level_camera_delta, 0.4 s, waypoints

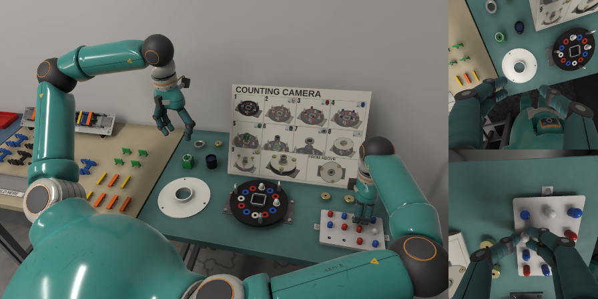R 307 757 564, 1 100 0, -25 0 -97, 8, tips 0 -13 146, 12 13 147, -12 11 147. L -178 528 702, 0 100 0, 82 0 -57, 52, tips 0 35 146, 12 -34 147, -12 -34 147. Base. Camera 789, -6 65 76, 100 9 0

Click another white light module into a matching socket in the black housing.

R499488501500500500492t500506498i500495498m500494498 L500500500500500500501t500500500i500500500m500500500
